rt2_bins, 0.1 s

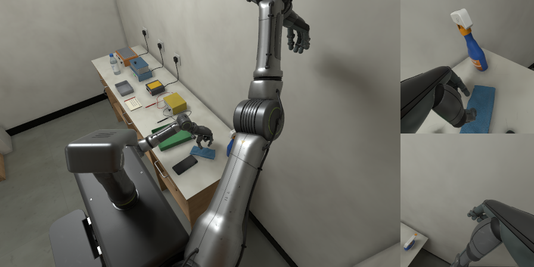R 700 122 1627, 0 0 -100, 100 0 0, 114, tips 18 -13 147, 25 124 148, 5 125 149, -15 125 145, -33 123 122. L 586 417 906, -5 -12 -99, -99 16 3, 20, tips 18 -27 147, 19 -77 148, 8 -52 88, -11 -48 78, -25 -47 71. Camera 76 -340 2038, 35 57 -74, 83 -56 -3

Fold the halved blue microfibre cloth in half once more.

0 128 128 128 128 128 128 0 128 128 128 128 128 128 128 128 128 128 128 128 128 128 128 128 127 128 131 128 141 209 129 127 128 128 128 128 128 128 128 128 128 128 128 128 129
